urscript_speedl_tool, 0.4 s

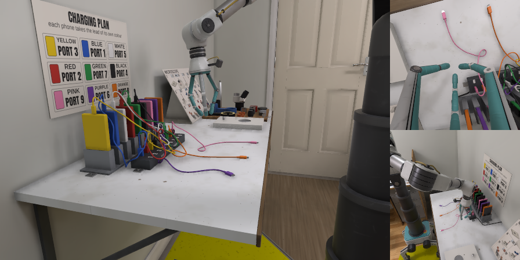R 37 177 951, 13 99 -7, -86 7 -50, 26, tips 0 -22 200, 15 9 200, -15 9 200. Base. Camera 286, 0 25 97, 100 2 0

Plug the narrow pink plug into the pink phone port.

speedl(in_tool([0.079, -0.086, 0.055, 0.19, 0.04, 0.66]), a=5)
rq_move(217)
set_thumb([0.000, 0.000, 0.000])
set_index([0.000, 0.000, 0.000])
set_middle([0.000, 0.000, 0.000])
set_base([0.000, 0.000, 0.000])
